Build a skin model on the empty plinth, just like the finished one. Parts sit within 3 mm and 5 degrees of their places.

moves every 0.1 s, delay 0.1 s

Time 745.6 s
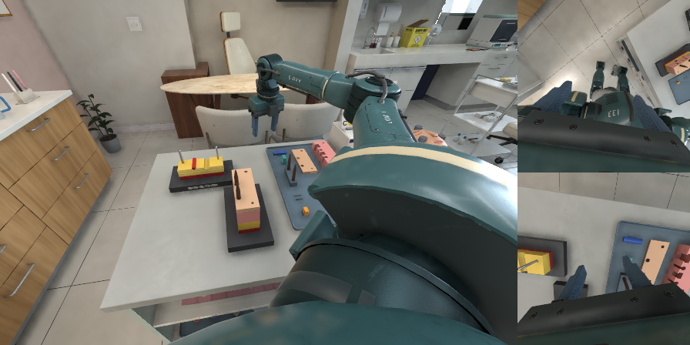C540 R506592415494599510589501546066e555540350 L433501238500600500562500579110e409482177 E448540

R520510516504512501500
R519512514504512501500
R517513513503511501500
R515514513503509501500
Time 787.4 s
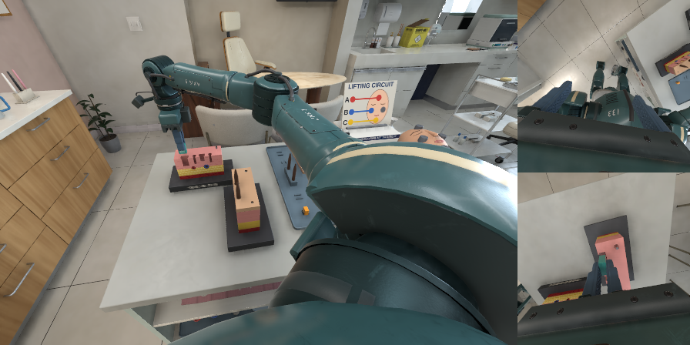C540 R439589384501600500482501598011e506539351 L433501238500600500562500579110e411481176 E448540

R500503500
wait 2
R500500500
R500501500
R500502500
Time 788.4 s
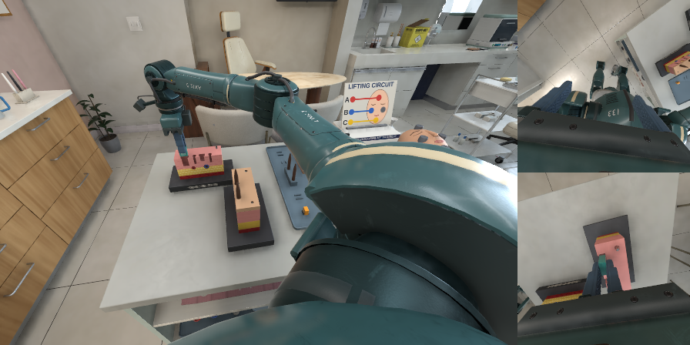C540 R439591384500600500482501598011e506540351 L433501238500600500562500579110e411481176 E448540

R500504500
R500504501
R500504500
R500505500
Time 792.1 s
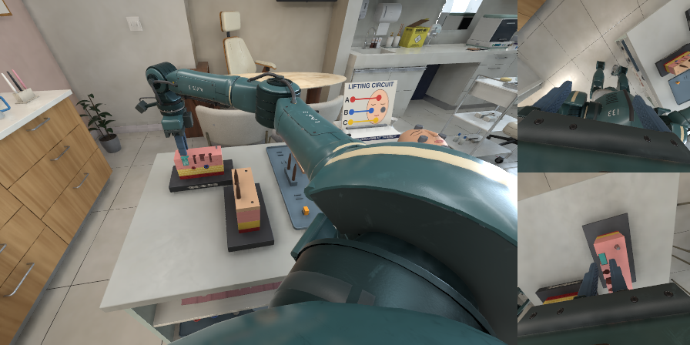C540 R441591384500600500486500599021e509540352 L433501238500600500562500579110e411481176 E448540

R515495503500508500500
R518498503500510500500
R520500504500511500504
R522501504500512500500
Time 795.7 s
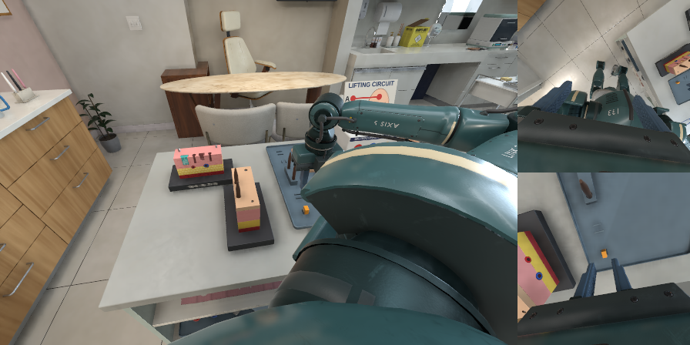C540 R533601350500600500599500516029e598540312 L433500238500600500562500579110e411481176 E448540

R501516497
R500515498e500502501
R500514499
R500512500
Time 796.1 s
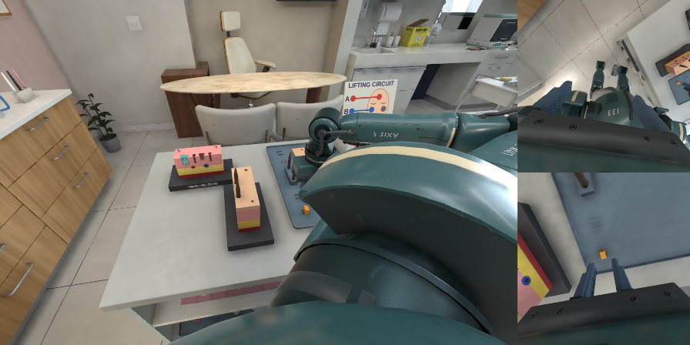C540 R533608348500600500599500516029e598540312 L433500238500600500562500579110e411481176 E448540

R501511500
R500510500
R500508500
R500505500
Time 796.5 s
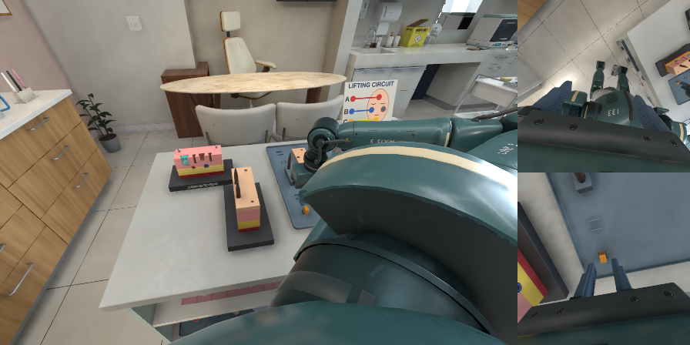C540 R534613348500600500599500516029e598540313 L433500238500600500562500579110e411481176 E448540

R500503500
hold
hold
hold
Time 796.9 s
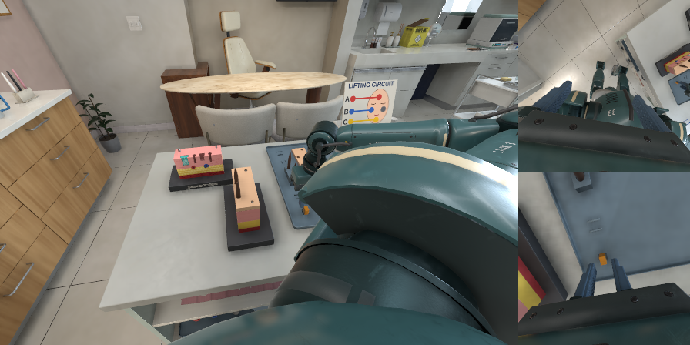C540 R534614348500600500599500516029e598540313 L433500238500600500562500579110e411481176 E448540

R500501500500500500497
R500502500500500500504
R500504500
R500505500
R500507500
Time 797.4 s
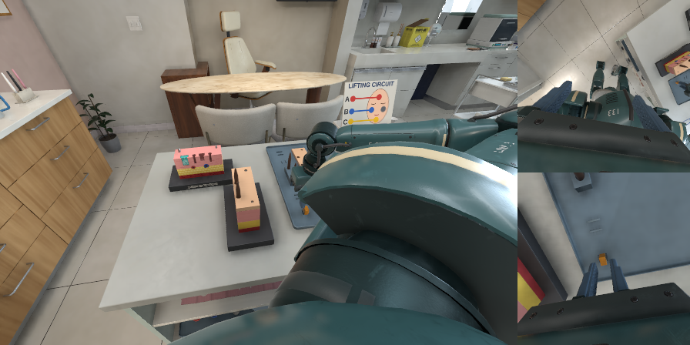C540 R534615348500600500599500516023e597540314 L433500238500600500562500579110e411481176 E448540

R499508500
R499508500
R499508501500500500503
R500507500
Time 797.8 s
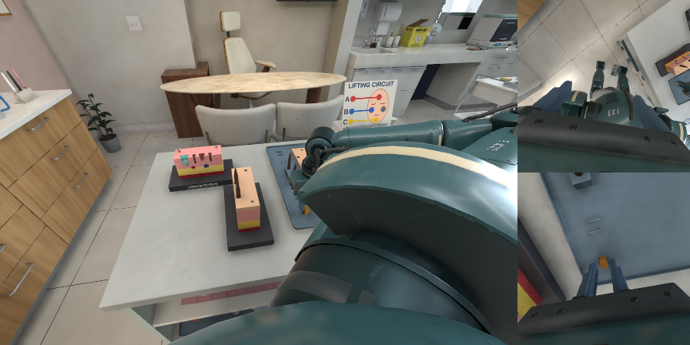C540 R533618348500600500599500516023e596540315 L433500238500600500562500579110e411481176 E448540

R500506500
R500505500500500500495
hold
hold
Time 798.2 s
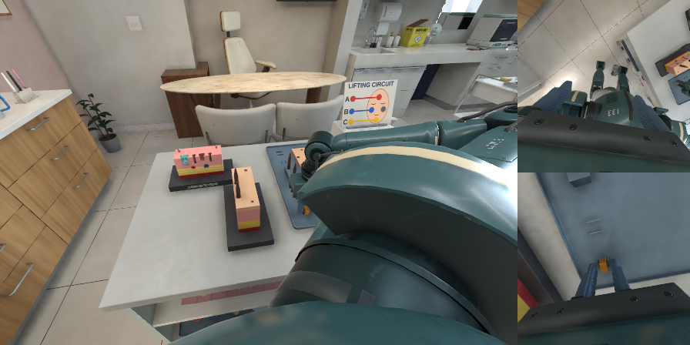C540 R533621348500600499599500516021e596540316 L433500238500600500562500579110e411481176 E448540

R500501500
R500501500500500500479
R500500500
hold
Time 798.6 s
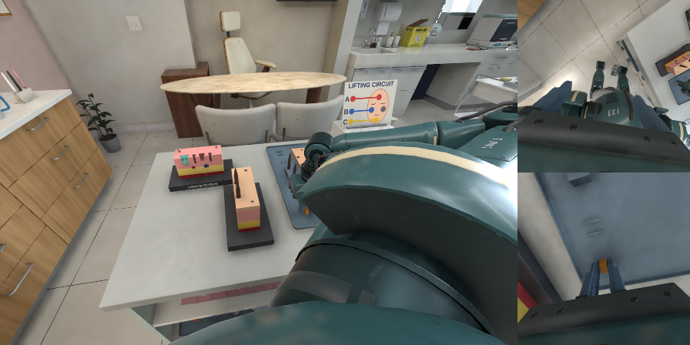C540 R533621348500600499599500516012e596540316 L433500238500600500562500579110e411481176 E448540

hold
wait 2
R500499500
R500497500
R500494500e502503497
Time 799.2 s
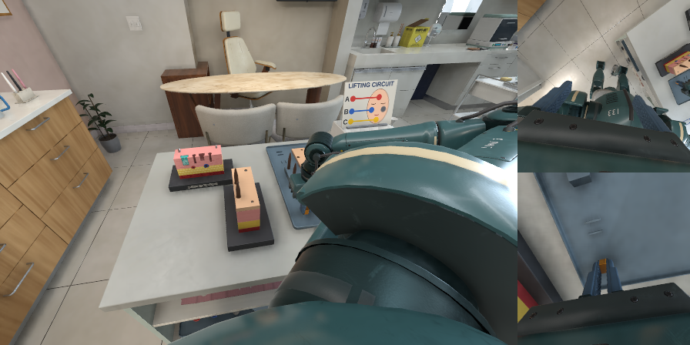C540 R533620348500600499599500516011e596540316 L433500238500600500562500579110e411481176 E448540

R500492500
R499490500
R499488500
R500486500
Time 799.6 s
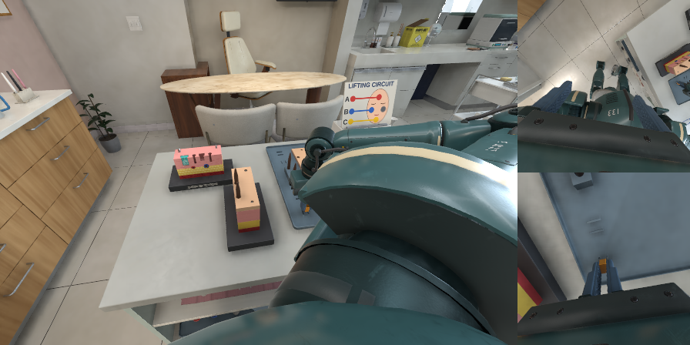C540 R533616348500600499599500516011e597540315 L433500238500600500562500579110e411481176 E448540

R500484500
R501483500
R500482500
R500481502
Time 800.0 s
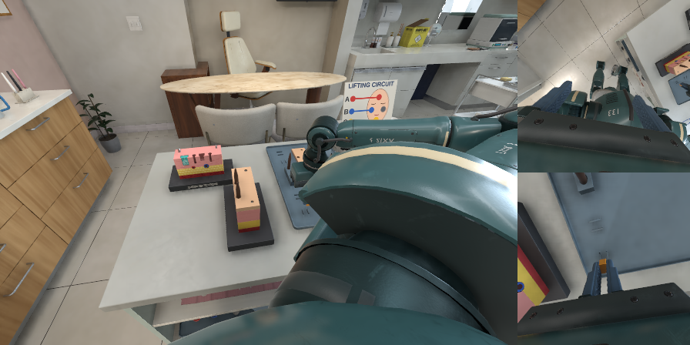C540 R533609348500600499599500516011e598540313 L433500238500600500562500579110e411481176 E448540

R500481504e501504498
R499481506 Le499498499
R498481508e498503504
R498481511
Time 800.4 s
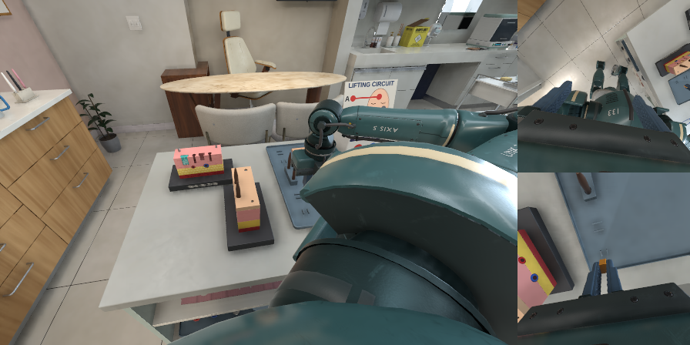C540 R533601351500600499599500516011e598541313 L433500238500600500562500579110e411481176 E448540

R497482513
R495482515500499500500
R494483515500498500500
R491485517500496500500
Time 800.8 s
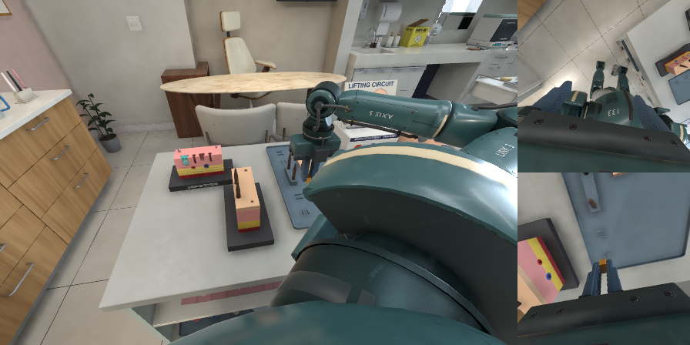C540 R531593357500600499598500517011e595541317 L433500238500600500562500579110e411481176 E448540

R488486518500494500500
R484488519500492500500
R481491518501491500500
R478494519501490500500
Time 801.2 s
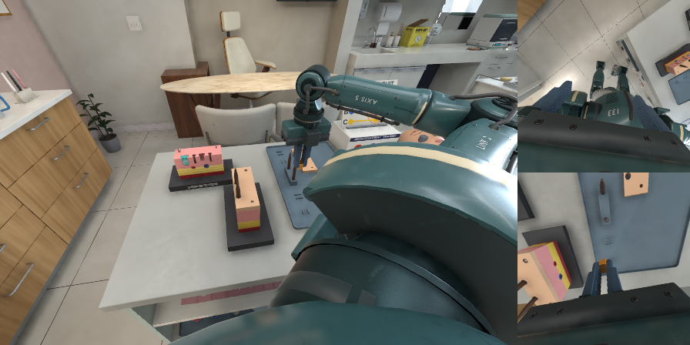C540 R525588364500600499596500528011e589541326 L433500238500600500562500579110e411481176 E448540

R476496520500488500500
R474498521500486500500
R473500521500485500500
R471501520501485500500
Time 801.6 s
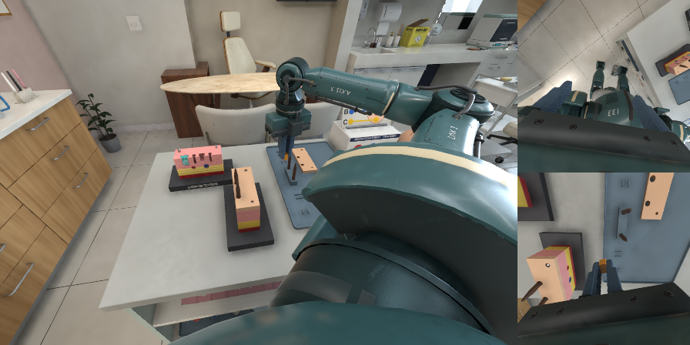C540 R514587373500600499589500546011e579541336 L433500238500600500562500579110e411481176 E448540

R469501519501484500500
R468501518501483500500e470497520
R468501518500482500500
R467500517500482501500
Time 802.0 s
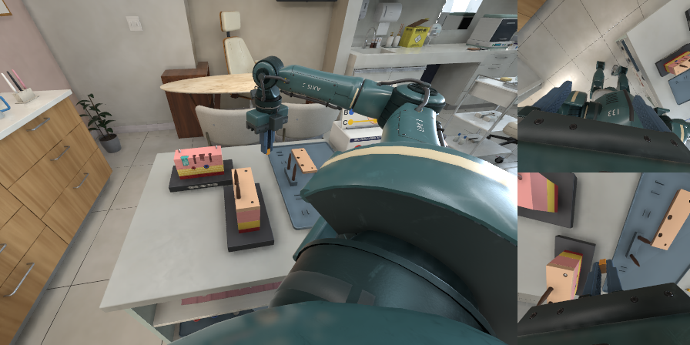C540 R501589381501600499575500566011e566542345 L433501238500600500562500579110e411481175 E448540

R467500515500482501500e468498515
R467500513501481500500 Le500502501
R468501512501481500500e468497511
R468501510500481500500 Le501503501
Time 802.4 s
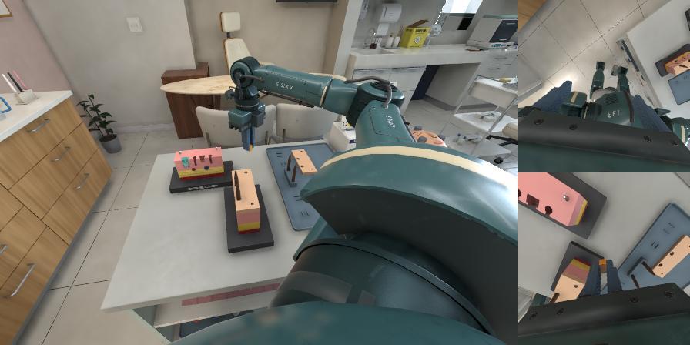C540 R487590387501600499554500584011e553542351 L433502238500600500562500579110e410482175 E448540

R468499509500481501500e469495508
R469500506501482500500 Le502504501
R470497504501482501500e472493505
R471501500500482500500 Le502504501
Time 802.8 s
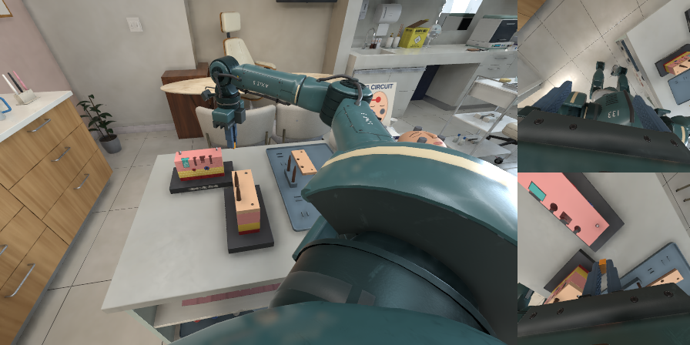C540 R474590389501600499530500595011e540542354 L433502238500600500562500579110e410482175 E448540

R472499499500483501500e476495502
R475502496500484500500 Le501505502
R477498496501485500500e480495500
R479501495500486500500
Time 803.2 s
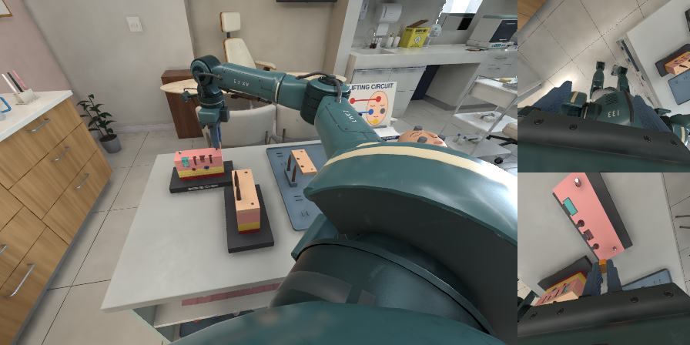C540 R463588388501600500506500600011e530540354 L433501238500600500562500579110e410481176 E448540

R480498497500488500500
R483500496500489500500
R485502497500490500500
R487504497500492501500
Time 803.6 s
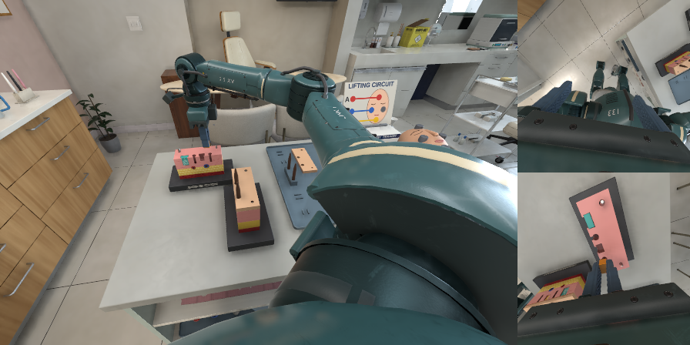C540 R456588387501600500489500599011e523539354 L433500238500600500562500579110e411481176 E448540

R489506498500494500500
R493507499500496500500
R496507500500497500500
R498506499
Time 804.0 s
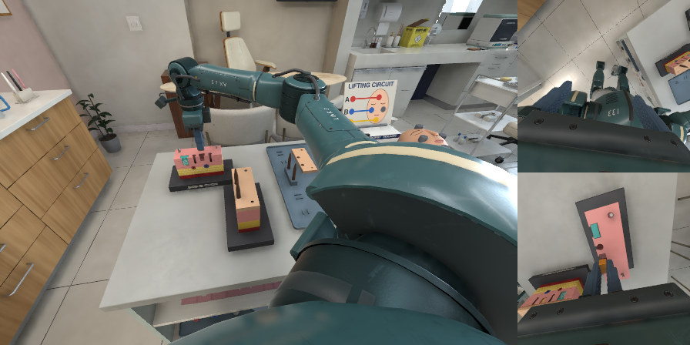C540 R453590386500600499483501598011e520540354 L433500238500600500562500579110e411481176 E448540

R499506499
R499505500
R500503500
R500501500
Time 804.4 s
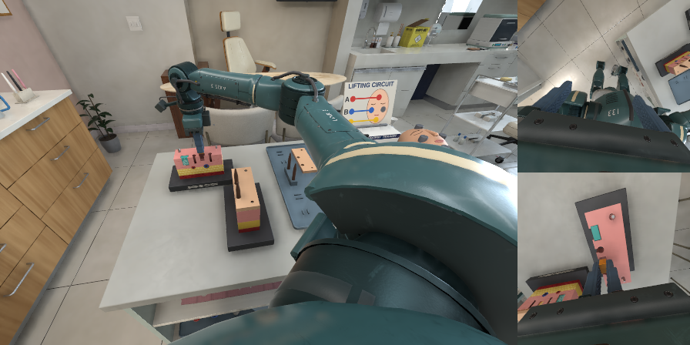C540 R452592386500600500482501598011e520541354 L433500238500600500562500579110e411481176 E448540

hold
hold
R500501500
R500501501
R500501501
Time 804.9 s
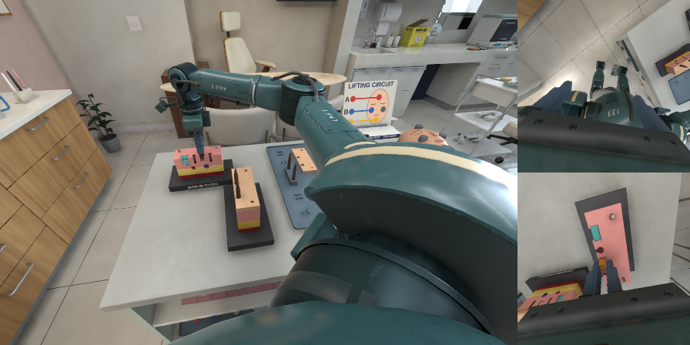C540 R452593386500600500482500598011e520541354 L433500238500600500562500579110e411481176 E448540

R500501501
R500502500
R499503500
R499503500
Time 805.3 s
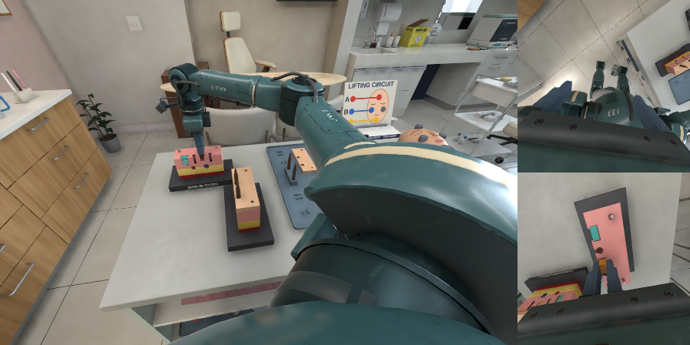C540 R452593387500600500482500598011e520541354 L433500238500600500562500579110e411481176 E448540

R500503500
R500503500
R500503500
R500503501
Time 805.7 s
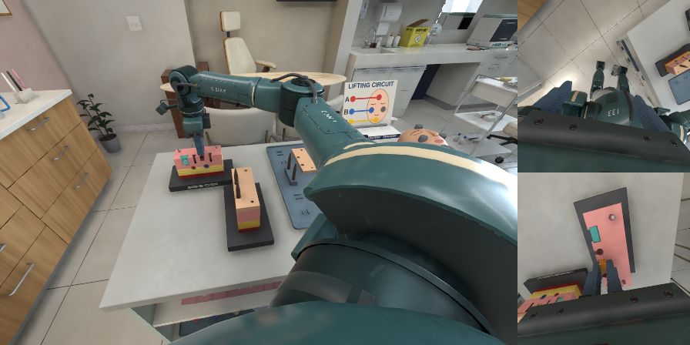C540 R452594386500600500482501598011e519542354 L433500238500600500562500579110e411481176 E448540

R500504501
R500505501
R501504501
R501502500
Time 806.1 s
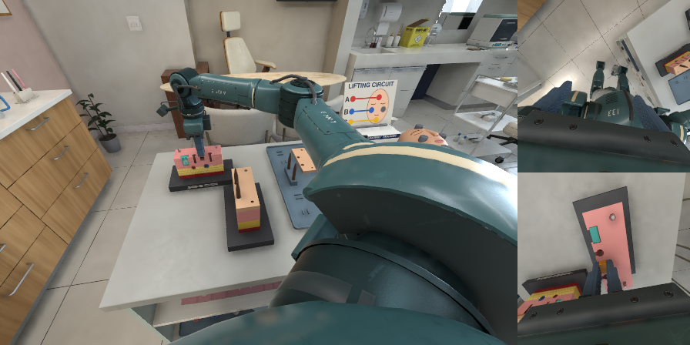C540 R452596387500600499482501598011e520542354 L433500238500600500562500579110e411481176 E448540

hold
R500501500
hold
R500502500
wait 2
R500502500500500500514
R500502500500500500510
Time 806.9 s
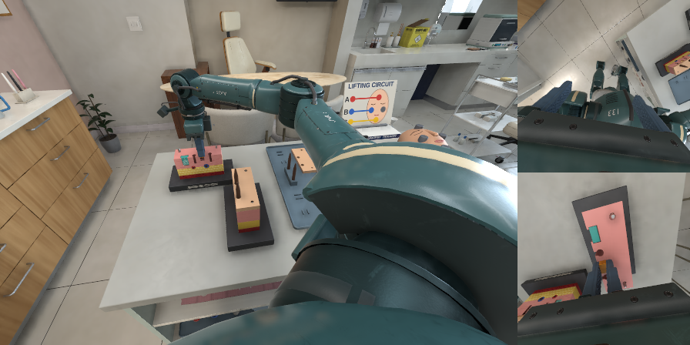C540 R452596387500600500482500598011e520542354 L433500238500600500562500579110e411481176 E448540

hold
hold
hold
hold
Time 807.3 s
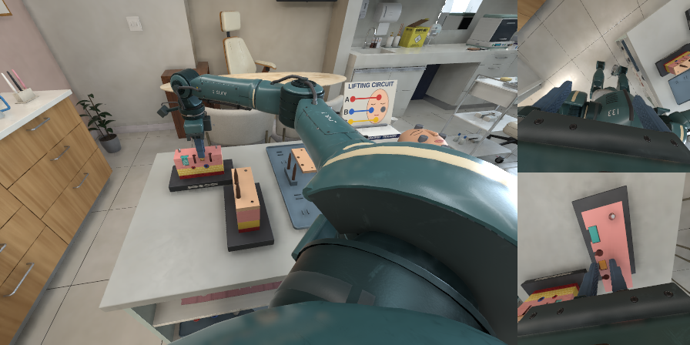C540 R452596387500600500482500598021e520542354 L433500238500600500562500579110e411481176 E448540

hold
R500500500
R500498500
R500495499
R500492499
R501490500
R503490501500502500500
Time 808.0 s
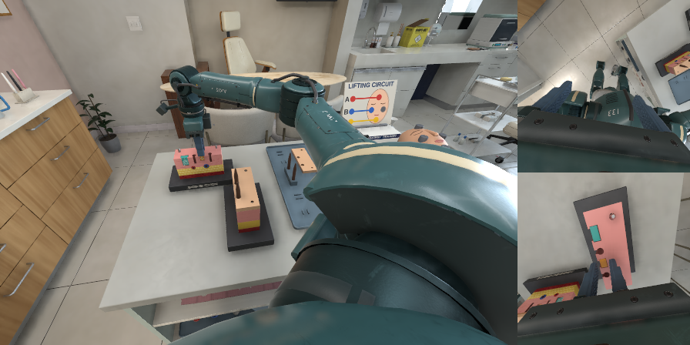C540 R452593386500600500482500598021e520541354 L433500238500600500562500579110e411481176 E448540

R507491501500504500500
R510492501500505500500
R514494503500506500500
R516496503500508500500
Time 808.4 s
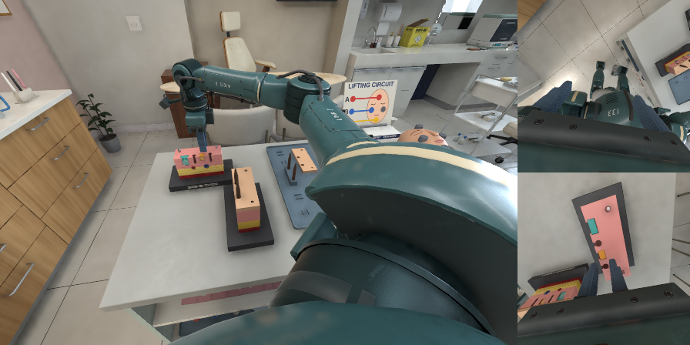C540 R456590387500600500489500599021e524540354 L433500238500600500562500579110e411481176 E448540

R520498504500510500500
R522499505500511500500
R525500506500512500500
R527501505500513500506
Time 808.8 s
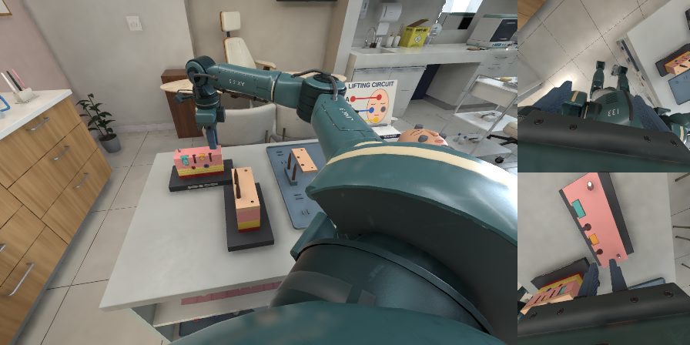C540 R465589389500600500505500600021e532540354 L433500238500600500562500579110e411481176 E448540

R529500506499514500500
R530499507499515500511
R532499508500516500500
R534500509500517500506
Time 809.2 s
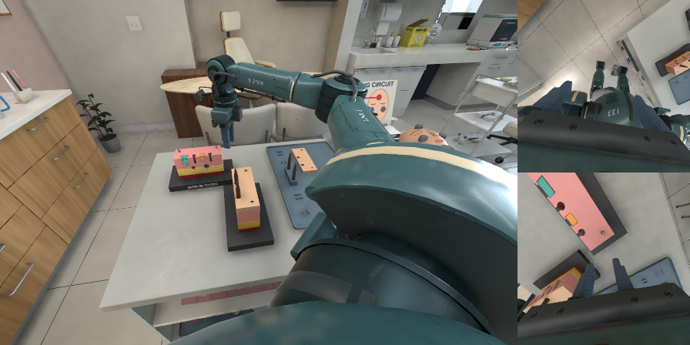C540 R478589392500600500526500596032e543540353 L433500238500600500562500579110e411481176 E448540

R535500510500517500500
R535500510500517499506
R536499511500517499500
R536499512500518500506
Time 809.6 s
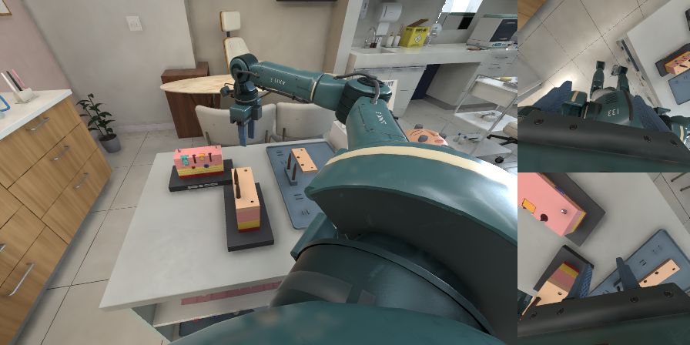C540 R493589396500600500549500587045e553541351 L433500238500600500562500579110e411481176 E448540

R536500512500518500500
R536501511500518500506
R535501510500518500500
R535501511500518500506
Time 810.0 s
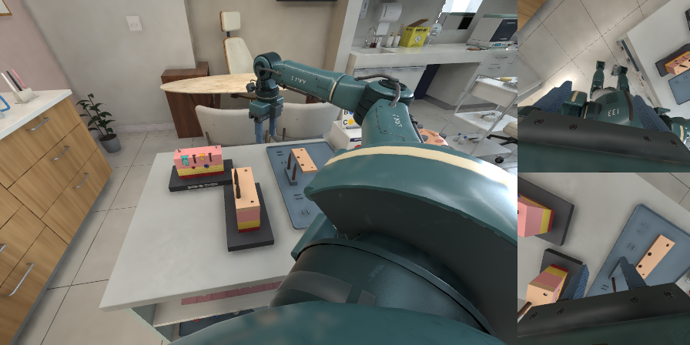C540 R508589401500600500570500571057e561541348 L433500238500600500562500579110e411481176 E448540

R534501512500517500500
R533502512500516500505
R532502511500516499500
R530503511500516499500
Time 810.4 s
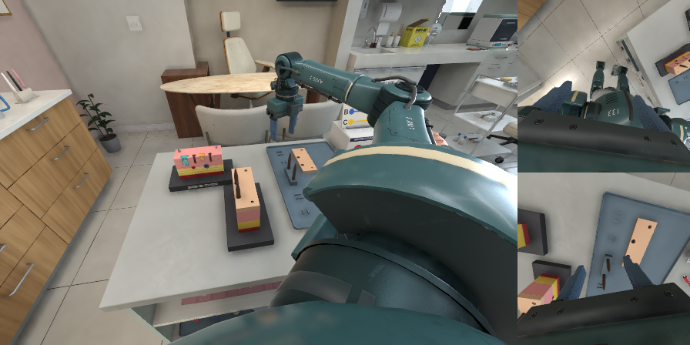C540 R522590405500600500586500552068e566541345 L433500238500600500562500579110e411481176 E448540

R529504510500515500500
R527506510500514500500
R525509509500512500500
R522512509500511500500
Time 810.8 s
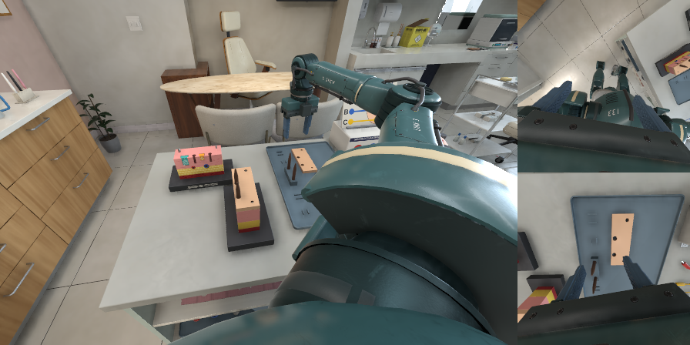C540 R534592409500600499594500533068e569542343 L433500238500600500562500579110e411481176 E448540

R520513507500510500500
R518514507500509500500
R515514505500507500500
R512515504501506500500
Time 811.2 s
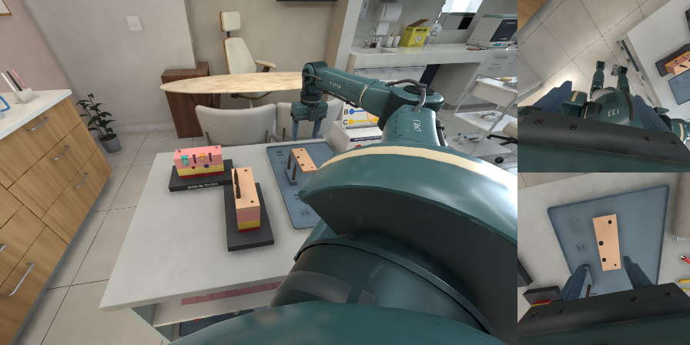C540 R541598412499600499598501520068e570542343 L433500238500600500562500579110e411481176 E448540

R508515503500504499500
R505514502500503500500
R501514501
R501514500
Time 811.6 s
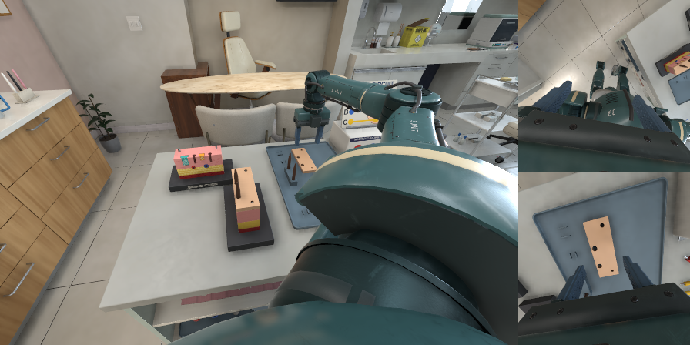C540 R544604413499600499599501516068e570543343 L433500238500600500562500579110e411481176 E448540

R500513500
R499511501
R499509501
R500508500
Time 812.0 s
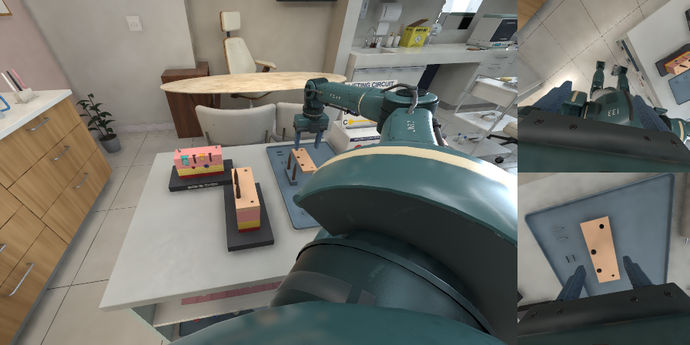C540 R543609413499600499599501516068e569543343 L433500238500600500562500579110e411481176 E448540

R500506500
Re498497501
R500501500
hold
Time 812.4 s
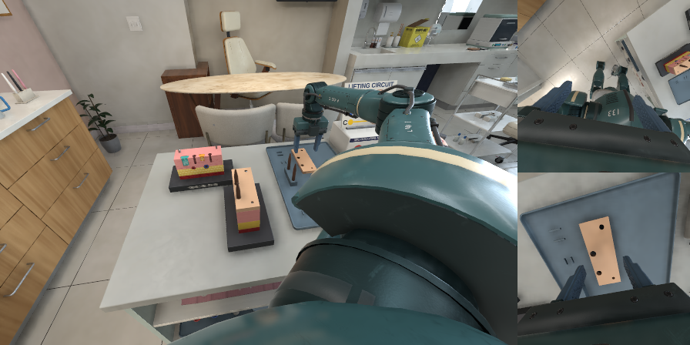C540 R543612413499600499599501516068e568544344 L433501238500600500562500579110e410481176 E448540

R500501500
hold
R500500500500500500503
R500501500
R500502500500500500494
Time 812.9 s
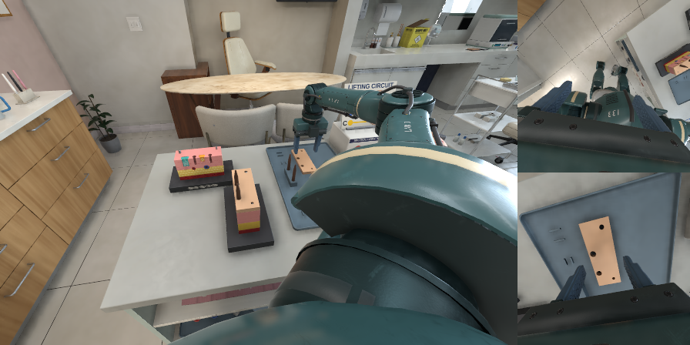C540 R543612413499600500599501516071e568544344 L433501238500600500562500579110e410481176 E448540

R500505500
R500507500
R500510499
R499511499
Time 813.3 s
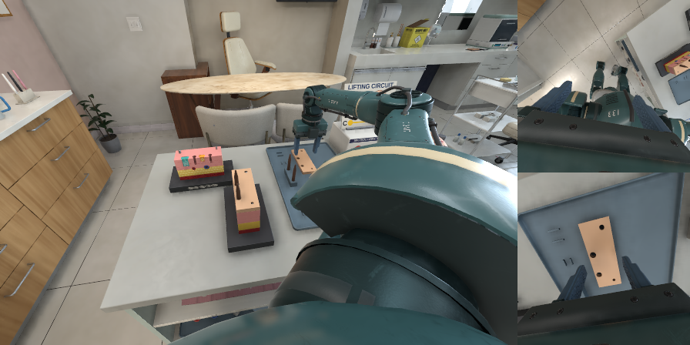C540 R543614413499600499599501516065e568545344 L433501238500600500562500579110e410481176 E448540

R499511500
R500512500
R500512500
R499511500
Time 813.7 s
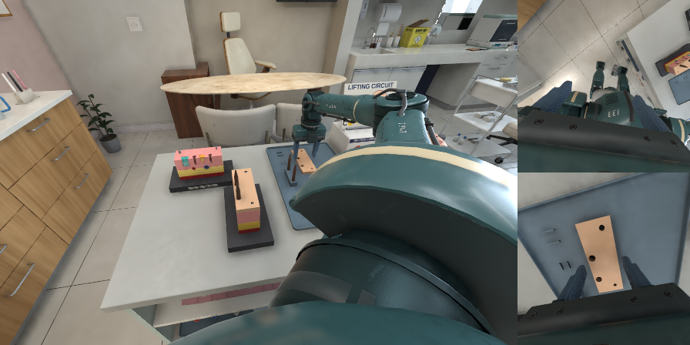C540 R543620413499600499599501516065e567546345 L433501238500600500562500579110e410481176 E448540

R499510500
R500508500
R501505500
R500503500
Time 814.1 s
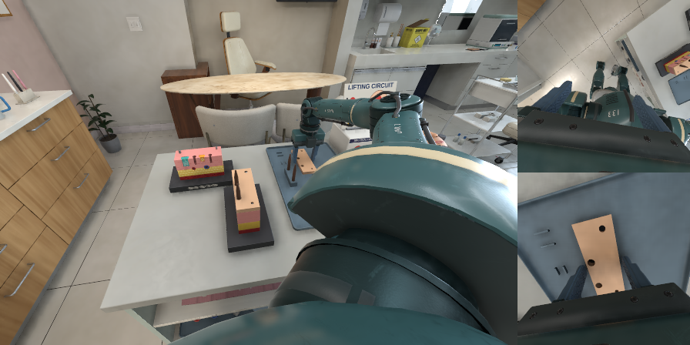C540 R543623413499600499599501516065e566546345 L433501238500600500562500579110e410481176 E448540

R500502500
hold
hold
R500500500500500500477
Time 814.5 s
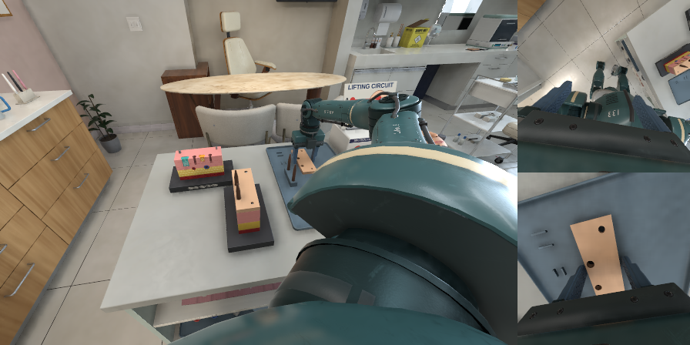C540 R543624413499600500599501516065e566547345 L433501238500600500562500579110e410481176 E448540

hold
hold
hold
hold
